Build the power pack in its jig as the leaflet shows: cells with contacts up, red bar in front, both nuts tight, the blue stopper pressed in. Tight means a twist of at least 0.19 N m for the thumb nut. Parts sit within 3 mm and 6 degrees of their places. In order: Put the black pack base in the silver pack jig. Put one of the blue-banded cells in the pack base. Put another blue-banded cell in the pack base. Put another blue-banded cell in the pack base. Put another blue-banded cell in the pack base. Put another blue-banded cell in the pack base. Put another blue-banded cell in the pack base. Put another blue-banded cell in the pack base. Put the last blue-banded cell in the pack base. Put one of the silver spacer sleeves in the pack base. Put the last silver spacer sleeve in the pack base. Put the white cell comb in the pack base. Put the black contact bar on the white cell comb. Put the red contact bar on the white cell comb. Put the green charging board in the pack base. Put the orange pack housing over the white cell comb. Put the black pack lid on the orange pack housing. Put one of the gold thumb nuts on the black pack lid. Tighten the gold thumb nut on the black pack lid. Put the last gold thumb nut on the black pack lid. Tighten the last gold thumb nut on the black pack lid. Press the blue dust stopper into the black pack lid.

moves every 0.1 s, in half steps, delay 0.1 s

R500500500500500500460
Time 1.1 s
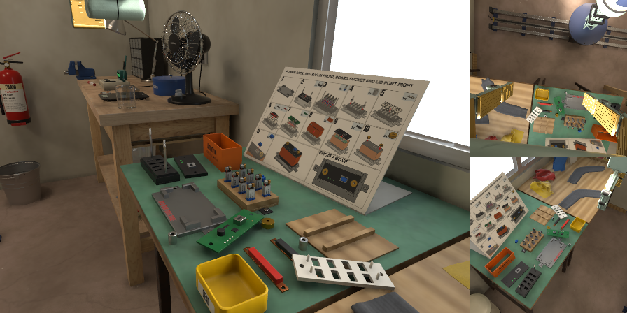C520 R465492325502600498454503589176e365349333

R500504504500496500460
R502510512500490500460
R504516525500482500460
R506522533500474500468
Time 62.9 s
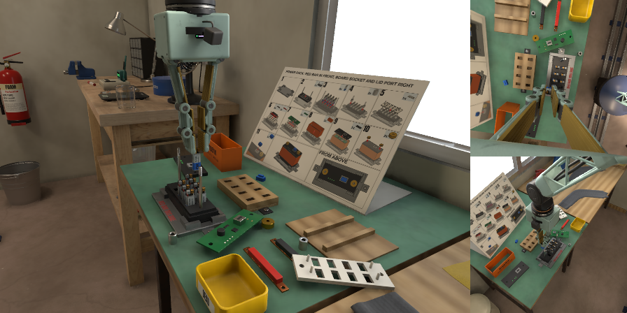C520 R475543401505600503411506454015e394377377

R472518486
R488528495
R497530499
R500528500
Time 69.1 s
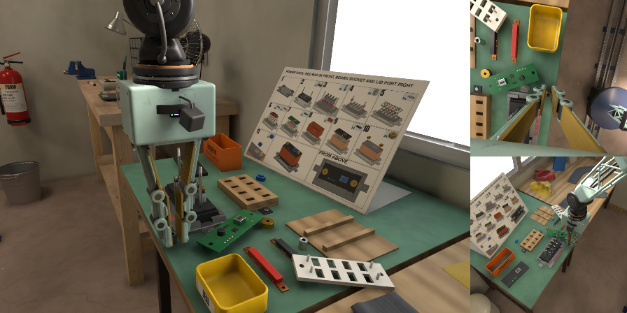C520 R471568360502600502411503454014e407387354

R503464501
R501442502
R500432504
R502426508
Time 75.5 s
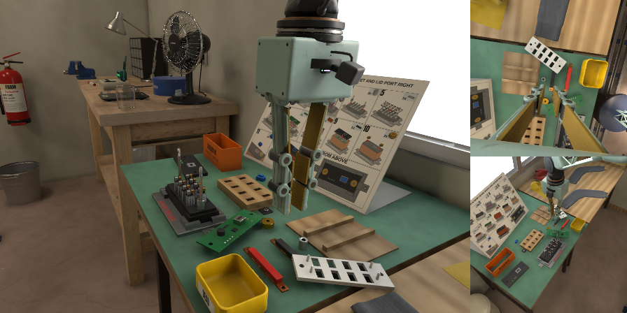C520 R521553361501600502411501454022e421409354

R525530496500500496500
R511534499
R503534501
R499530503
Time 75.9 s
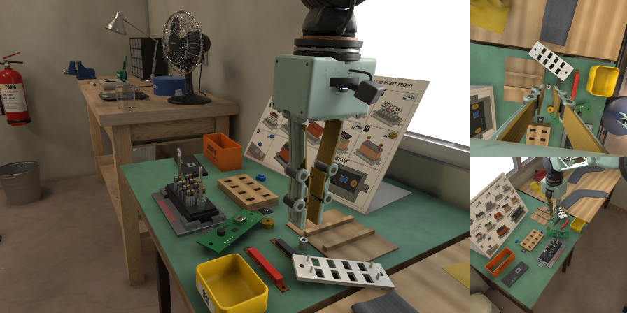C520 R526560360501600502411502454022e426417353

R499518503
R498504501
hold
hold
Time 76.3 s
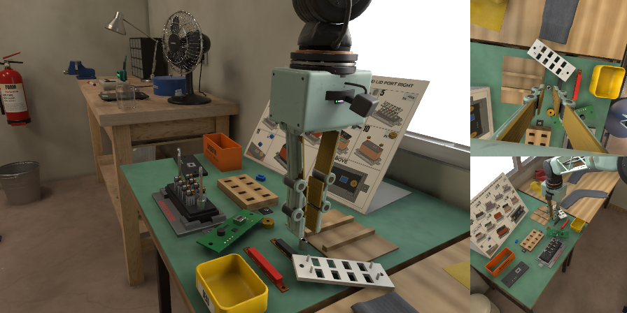C520 R526563360502600502411503454022e426418353

R502508499500500500503
R501516497500500500503
R501520497500500500503
R501518497
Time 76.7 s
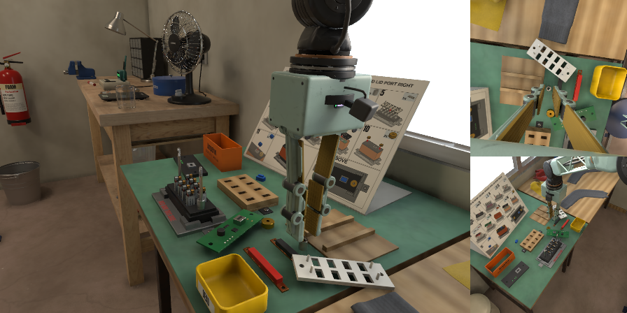C520 R526565360502600502411503454025e427419353

R502516499500500500496
R502516499
R500510500
hold
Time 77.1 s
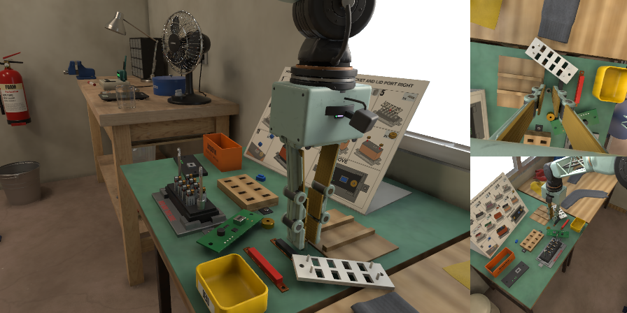C520 R526568359502600502411503454021e428421353

hold
R500500500
R500502500500500500488
hold
hold
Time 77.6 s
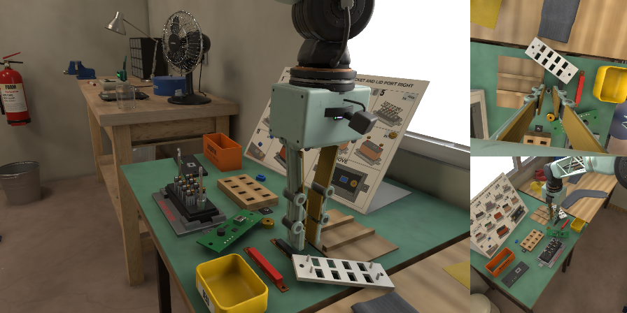C520 R526568359502600502411503454021e428422353

hold
hold
hold
R500482500
R501464502
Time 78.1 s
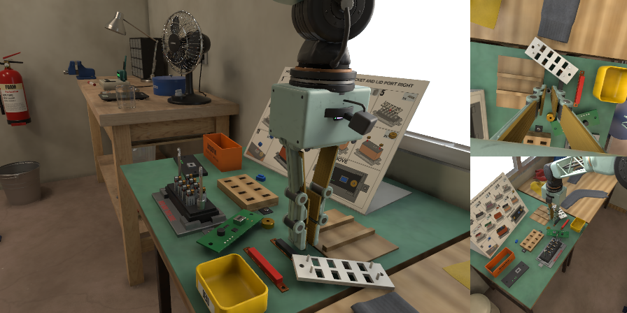C520 R526568359502600502411503454014e428422353

R496446505
R490442510
R469442528
R450450547
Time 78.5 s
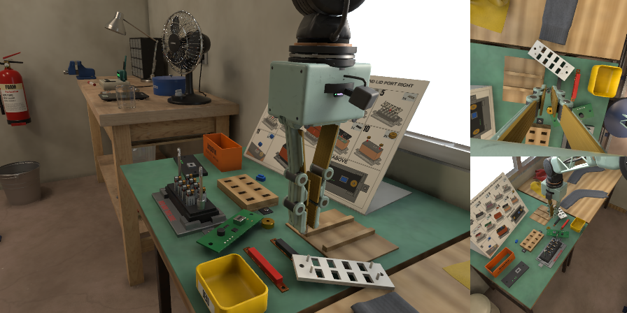C520 R525559360503600502411504454014e425415353

R439460560
R435464564
R432464568
R430462569
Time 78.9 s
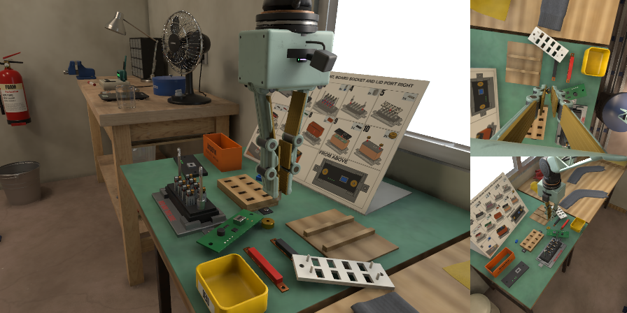C520 R513550372504600502411504454014e416400360

R431462571
R430464569
R429466567
R426468565
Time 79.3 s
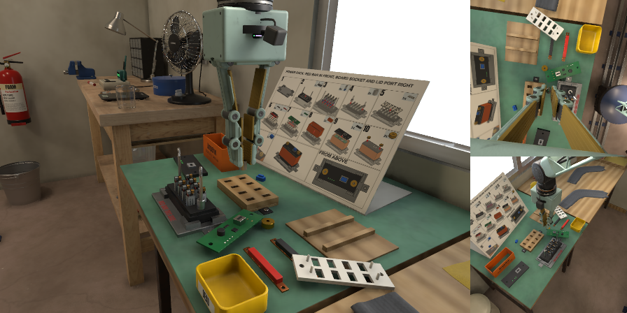C520 R498542387504600501411504454014e405388369

R419474557
R413482549
R414490539
R422498532
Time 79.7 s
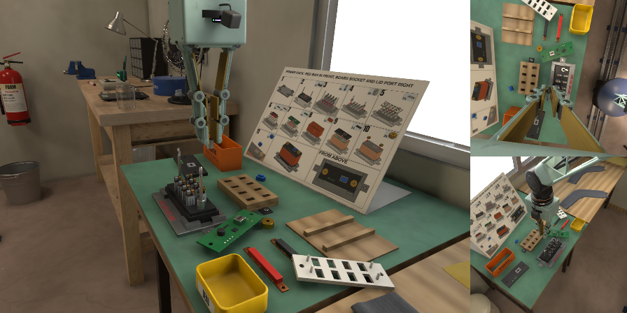C520 R481536399504600501411504454014e394377375

R438502524
R457506516
R479512507
R495518503
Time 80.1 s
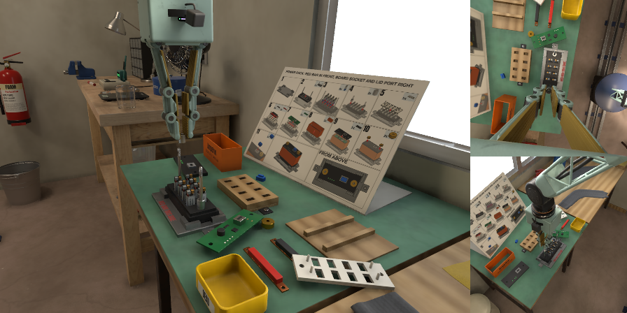C520 R468536405504600501411504454014e387371379

hold
R500504500
hold
hold
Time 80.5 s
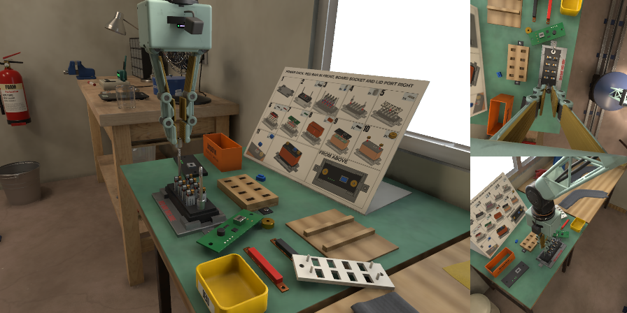C520 R467539405502600502411502454014e389373379

R501502502
R502506504
R501508502
R500508500
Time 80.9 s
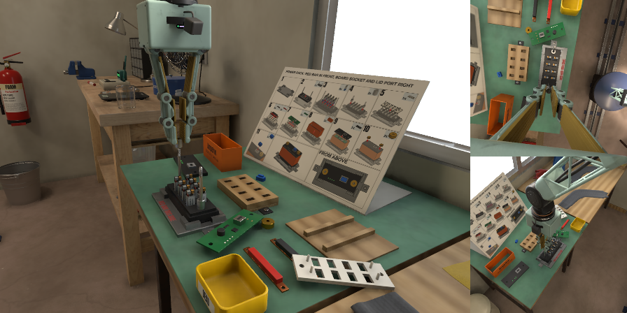C520 R467539405502600502411503454014e389373379

R500506500
R500508500
hold
hold
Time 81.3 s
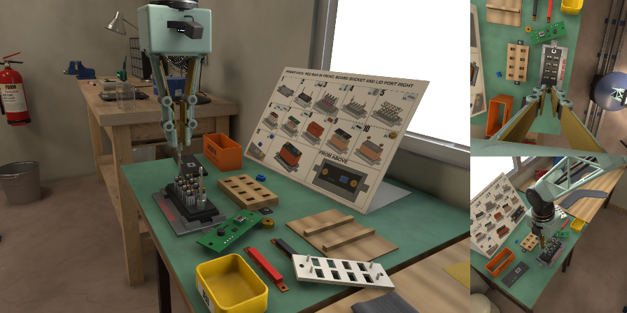C520 R467541405502600502411503454014e390374380

R500500500
hold
R500502500
R500512500
R501524502
R501532502
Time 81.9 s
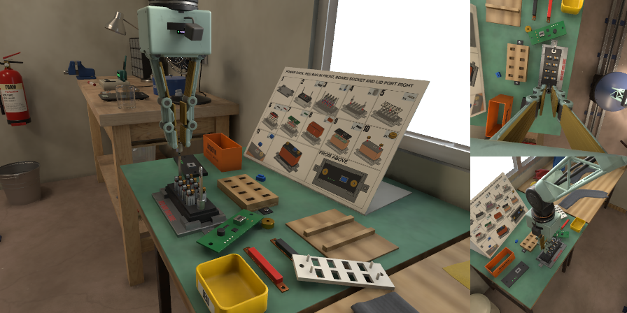C520 R467542405502600502411503454014e390374380

R500532500
R500530500501500497500
R500530500
R498532501
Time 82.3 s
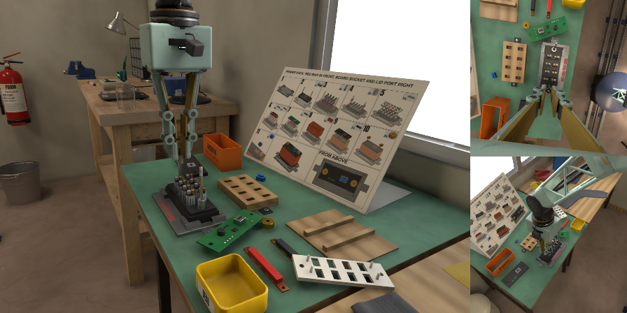C520 R467548405502600502411503454014e393378381

R500534500
R500532500
R501530497
R500528500
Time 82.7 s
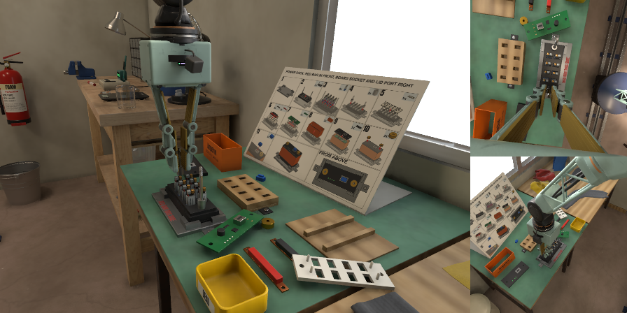C520 R467555405502600502411503454014e396381382

R500526500
R500514500
hold
R500500500
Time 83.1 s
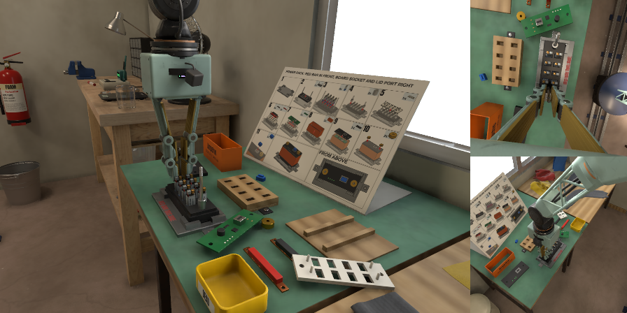C520 R467560405502600502411503454014e399384383

hold
R500500500500500500514
R500500500500500500511
hold
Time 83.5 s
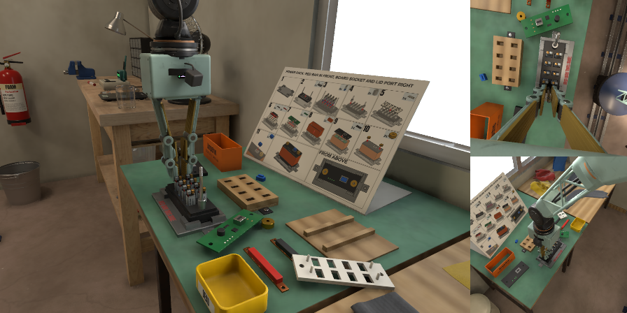C520 R467560405503600502411503454014e399384383

hold
hold
hold
R503482501
R503464501
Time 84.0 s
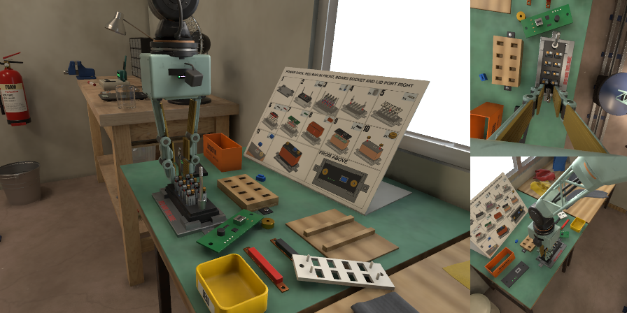C520 R467560405503600502411503454025e399384383

R501442502
R499432503
R499424503
R501426497499502503539
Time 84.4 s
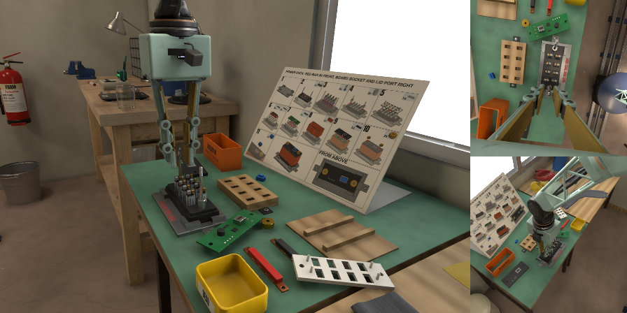C520 R467550406503600502411504454025e393378381

R512448489499510503500
R524472476499520503500
R537494467499530503500
R543506461499534503500
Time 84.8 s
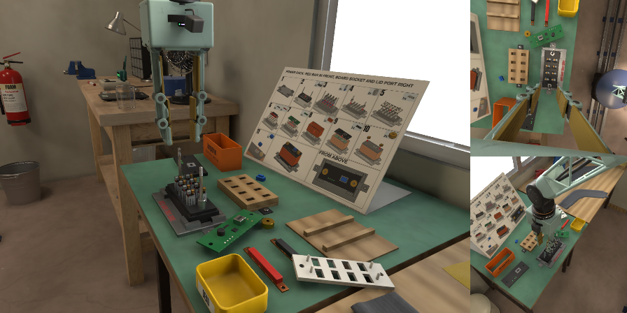C520 R470538404503600502408503461052e389373378

R546510459498536501500
R543510461496536502500
R543508461497536499500
R544512463497536499500
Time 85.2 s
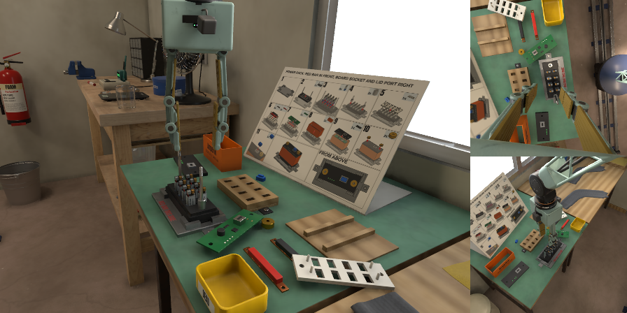C520 R478539396501600500401501486064e396378374

R545512460497536499500
R545510460497534499500
R546508462497534499500
R546506462497536499500
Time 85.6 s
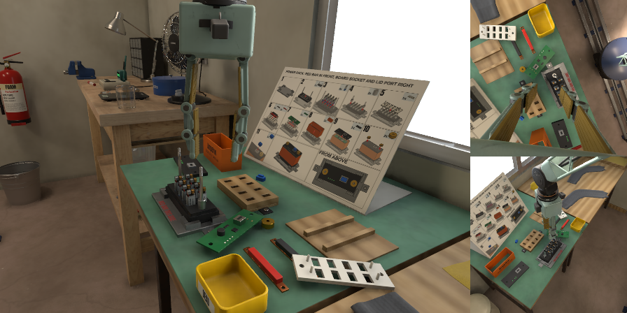C520 R488541388500600499401500513064e402384369

R545508460497536499500
R545510460497534499500
R545510460497534499500
R541510462497536499500
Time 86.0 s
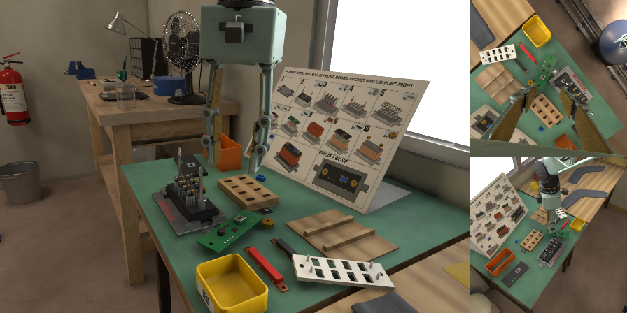C520 R497542380498600497408499538064e408391365

R541508462497536499500
R542510460497534499500
R544512459497534499500
R543510461497536499500
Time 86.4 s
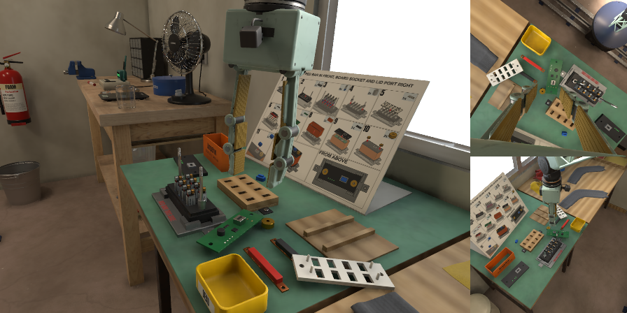C520 R506544372496600497421499561064e414398360

R543510461497536499500
R544510463497536499500
R544510463497534499500
R543510461497534499500
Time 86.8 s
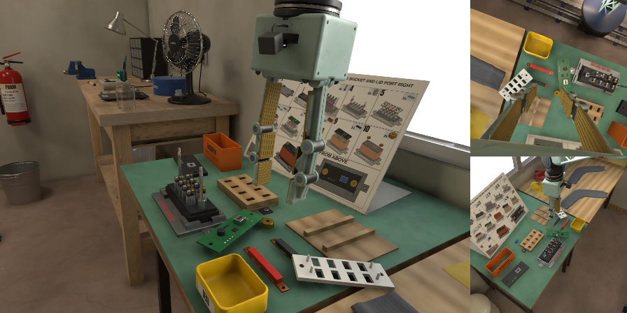C520 R516546364494600496440499580064e420407355

R543510461497536499500
R543510461497536499500
R543510461497536499500
R543510461497534499500
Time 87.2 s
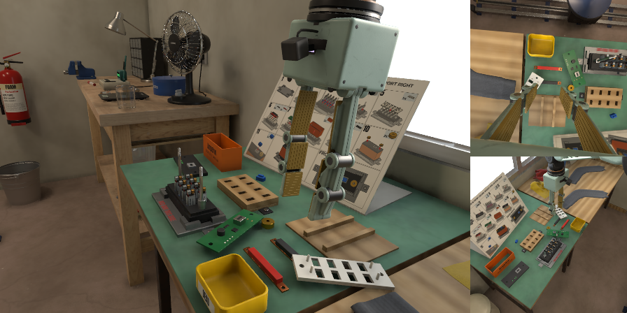C520 R525548356492600496463501593064e426418350

R544510463499534498500
R544510463499534498500
R535512468497532499500
R526518477497526499500
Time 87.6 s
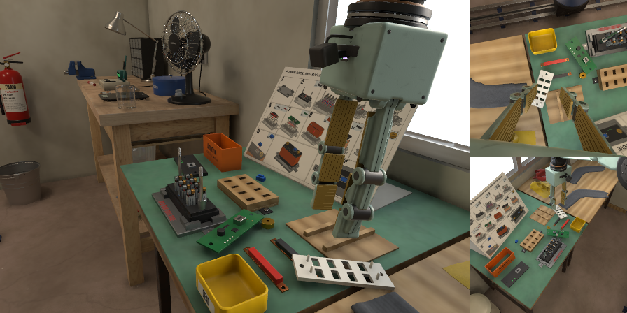C520 R535550348491600497489501599064e432430344

R518524486499516498500
R513532491
R504538495499502498500
R499538498
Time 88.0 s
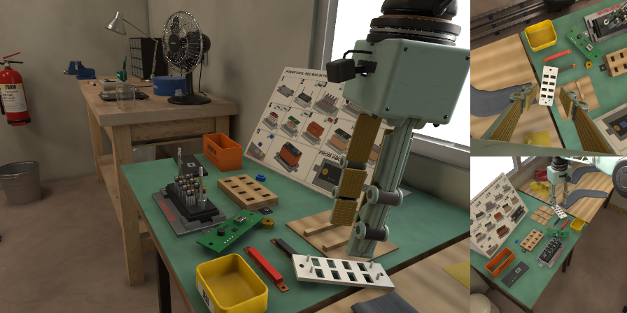C520 R539555345490599498502502600064e435439342

R496536502
R496532502
R498518501
hold
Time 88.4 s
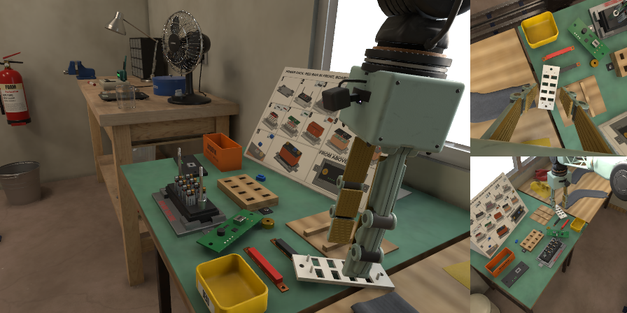C520 R539563345490599498502503600064e436442342

hold
R500500500
R500502500500500500496
R500508500
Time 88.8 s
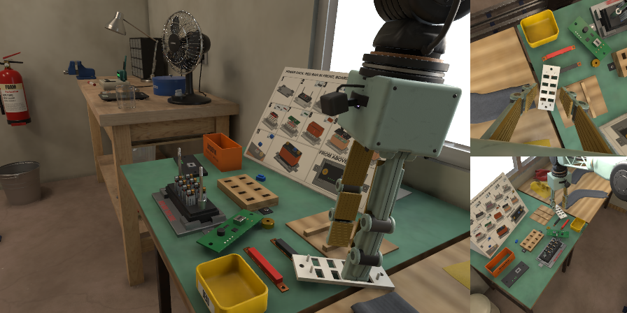C520 R539563345490600498502503600064e436442342

R500514500
R498518501
R497518499
R497516499
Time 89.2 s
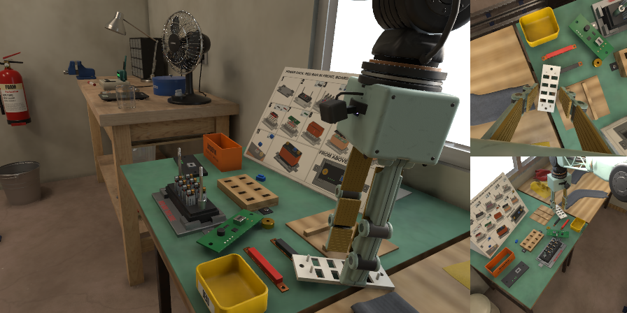C520 R538566345490599498502503600060e436443342

R497516499
R498510501
hold
hold
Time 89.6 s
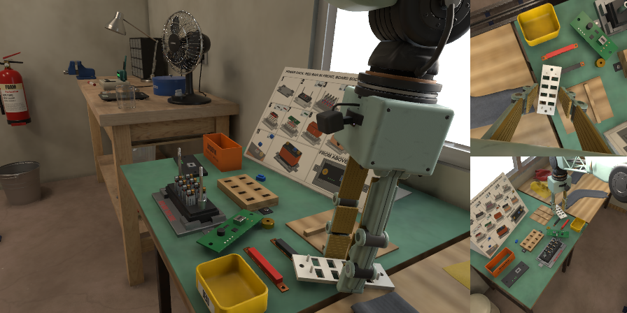C520 R538569345490600498502503600060e436444342

hold
R500500500500500500480
hold
hold
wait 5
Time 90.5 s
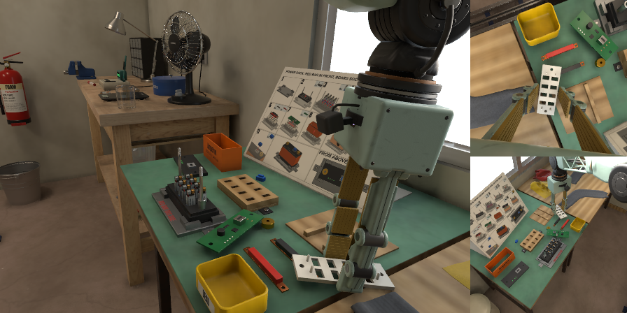C520 R538569345490600498502503600051e436444342

hold
hold
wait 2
R500482500
R503466501
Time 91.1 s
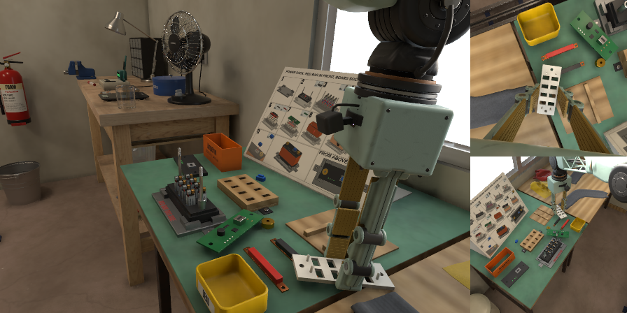C520 R538569345490600498502503600049e436444342

R503452501
R502454504
R490456510500508500500
R476462519499516498500
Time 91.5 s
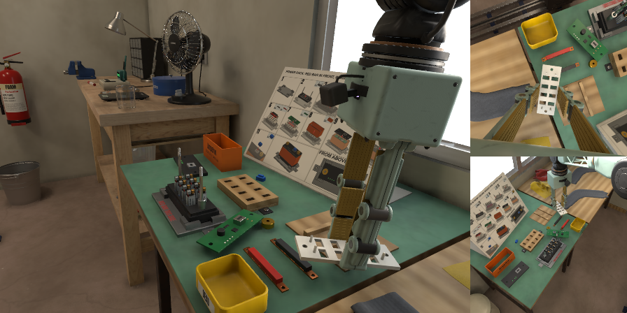C520 R538559345491600498503503600049e435440342

R458466532499526498500
R446466543497532499500
R440466545497534499500
R442462544497534499500
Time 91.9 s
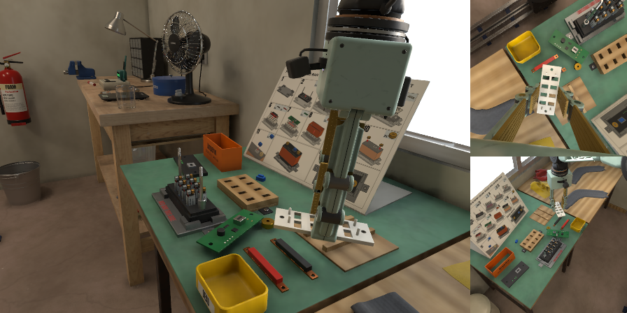C520 R529552353493600498523503597049e429423346

R439464544499536498500
R440466545499536498500
R440468545499536498500
R442468544498536501500
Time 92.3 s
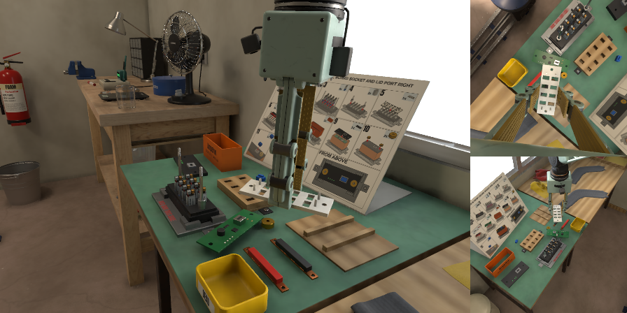C520 R517545362497600498549503587049e419404351

R439466546498536501500
R438466549500536500500
R436470550500534500500
R437476552500532500500
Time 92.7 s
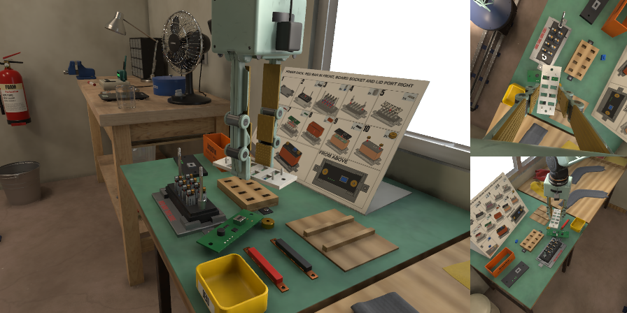C520 R504538372499600498570502571049e408389357

R432484555499528503500
R424488561499524503500
R420496563499520503500
R424498561502518504500
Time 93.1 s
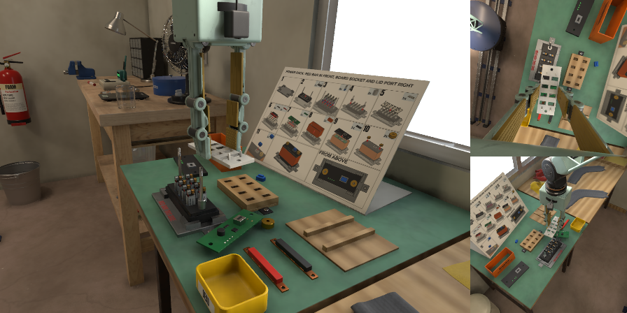C520 R490535384499600497583502555049e398379364

R440504550502516504500
R455506535502512504500
R475514520502506504500
R489516508502502504500
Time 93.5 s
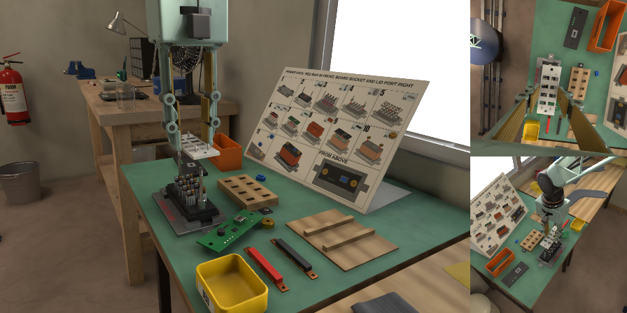C520 R478536393499600497589502546049e392373371

R496520502
R500520500
R500512500
hold
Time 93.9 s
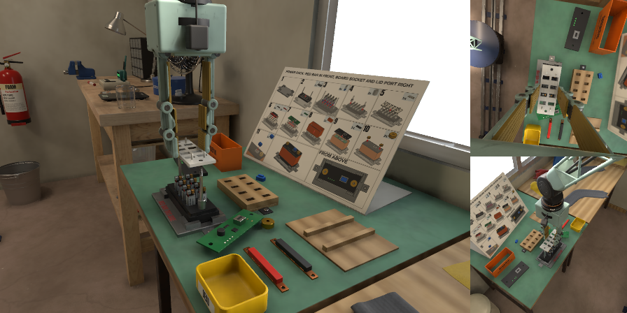C520 R477540394497600498589503546049e393375371

hold
hold
R501504502
R501508502
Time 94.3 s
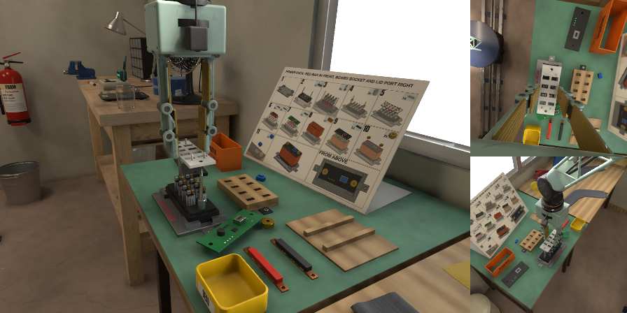C520 R477540394497600498589503546049e393375371

R500510500
R500508500
R500506500
R498506501
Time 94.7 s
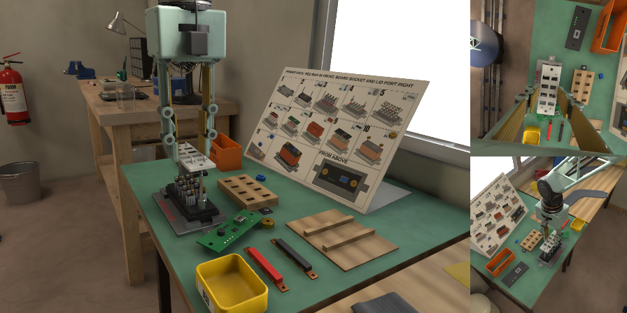C520 R477542394497600498589503546049e394376372

R498504501
hold
hold
R500510500
R500522500
